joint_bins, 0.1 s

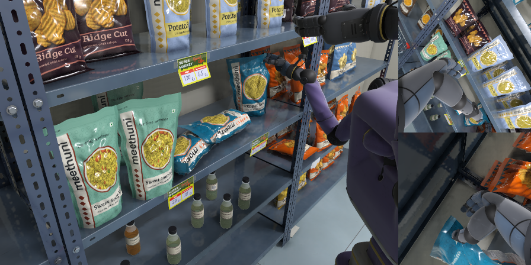R joints 15 29 46 127 11 -52 106, 438 -611 1181, 98 -3 21, -3 -100 0, 45, tips 17 9 106, 26 70 107, 7 70 107. L joints 104 26 -24 99 78 -83 123, 472 92 1452, 4 -100 -2, -95 -5 31, 83, tips 17 11 104, 26 -92 107, 7 -92 107. Torso joints 297. Camera 732 795 1547, 0 -89 -46, -100 0 -1

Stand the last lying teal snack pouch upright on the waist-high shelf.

128 130 128 128 129 125 128 145 128 128 128 128 128 128 128 128 128 128 128 128 128 128 128 128 255 128 128 128 128 128 128 128 128 128 128
